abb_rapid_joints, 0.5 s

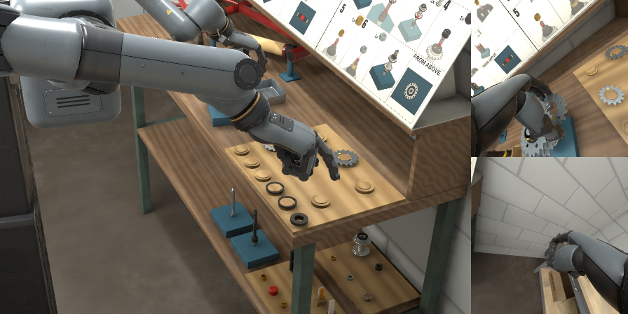R joints 64 147 -75 140 -96 36 -134, 378 -388 363, 9 -3 -100, 94 -34 9, 0, tips 35 77 95, 30 110 121, 6 40 65, -13 38 60. L joints 7 90 -46 127 18 -52 90, 476 357 157, 1 4 -100, -95 -30 -2, 69, tips 17 -2 124, 27 -88 125, 6 -88 125, -14 -43 58. Torso joints 795. Base. Camera 53 -1368 1094, 19 81 -56, 97 -22 0
T_ROB_R: MoveAbsJ [64.4,146.7,-75.1,140.4,-96.3,36.4,-134.2], vmax, fine, tool0;
T_ROB_R: g_MoveTo 0.0;
T_ROB_R: Set_thumb [34.7,76.7,94.5];
T_ROB_R: Set_index [29.5,110.1,120.6];
T_ROB_R: Set_middle [5.6,39.9,64.6];
T_ROB_R: Set_ring [-13.0,37.6,59.6];
T_ROB_L: MoveAbsJ [7.0,89.5,-46.4,126.8,17.8,-52.2,89.9], vmax, fine, tool0;
T_ROB_L: g_MoveTo 69.2;
T_ROB_L: Set_thumb [17.1,-2.1,123.7];
T_ROB_L: Set_index [27.3,-87.8,124.6];
T_ROB_L: Set_middle [5.6,-87.8,124.5];
T_ROB_L: Set_ring [-13.5,-42.6,58.0];
Set_torso [794.6];
Set_base [0.0,0.0,0.0];

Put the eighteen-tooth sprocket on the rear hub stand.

T_ROB_R: MoveAbsJ [64.4,146.8,-75.1,140.5,-96.3,36.4,-134.2], vmax, fine, tool0;
T_ROB_R: Set_thumb [34.8,76.7,94.5];
T_ROB_R: Set_index [29.4,109.5,120.3];
T_ROB_R: Set_middle [5.6,39.9,64.5];
T_ROB_R: Set_ring [-12.8,37.6,59.5];
T_ROB_L: MoveAbsJ [1.6,98.4,-44.4,126.1,16.7,-40.2,90.4], vmax, fine, tool0;
T_ROB_L: g_MoveTo 54.5;
T_ROB_L: Set_thumb [16.8,-8.8,124.6];
T_ROB_L: Set_index [27.3,-84.3,124.7];
T_ROB_L: Set_middle [5.6,-85.0,124.4];
T_ROB_L: Set_ring [-13.4,-42.6,57.9];
